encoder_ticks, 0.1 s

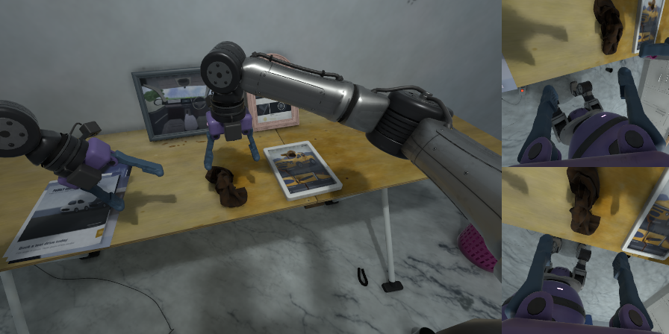R joints 81 19 -73 88 80 -103 65, 508 -73 155, 0 0 -100, 2 -100 0, 100. L joints 73 50 -71 111 94 -69 68, 472 134 154, 10 -52 -85, 16 -83 53, 100. Torso joints 156. Camera 120 -20 500, 70 -18 -69, -25 -97 0
2964,2268,1212,3048,2963,876,2788,100,2882,2621,1235,3311,3113,1264,2824,100,156

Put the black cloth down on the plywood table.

done
